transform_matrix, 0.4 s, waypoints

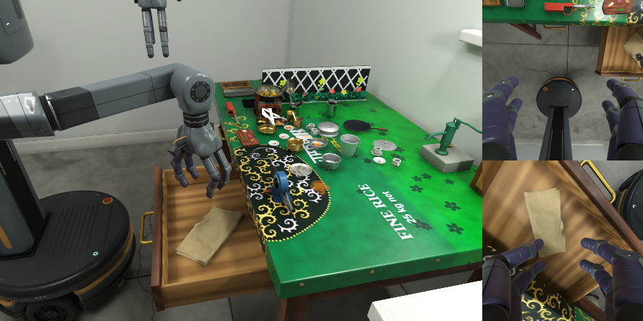R 617 -438 753, 1 -1 -100, -71 70 -1, 64, tips 22 -42 176, 22 42 176, -22 41 176, -22 -42 176. L 534 -34 1020, 0 0 -100, 0 -100 0, 151, tips 22 88 176, 22 -88 176, -22 -88 176, -22 88 176. Camera 585 -1127 1268, 17 82 -54, 98 -20 0
right matrix: -0.703 -0.711 0.009 0.617 -0.711 0.703 -0.009 -0.438 0.000 -0.012 -1.000 0.753; gripper: 0.064; thumb: 0.022 -0.042 0.176; index: 0.022 0.042 0.176; middle: -0.022 0.041 0.176; ring: -0.022 -0.042 0.176
left matrix: 1.000 0.000 -0.002 0.534 0.000 -1.000 0.000 -0.034 -0.002 0.000 -1.000 1.020; gripper: 0.151; thumb: 0.022 0.088 0.176; index: 0.022 -0.088 0.176; middle: -0.022 -0.088 0.176; ring: -0.022 0.088 0.176

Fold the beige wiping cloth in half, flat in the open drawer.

right matrix: -0.743 -0.670 0.001 0.597 -0.670 0.743 -0.002 -0.438 0.001 -0.002 -1.000 0.792; middle: -0.022 0.042 0.176; ring: -0.022 -0.041 0.176
left matrix: 1.000 -0.001 -0.001 0.534 -0.001 -1.000 0.000 -0.034 -0.001 0.000 -1.000 1.020
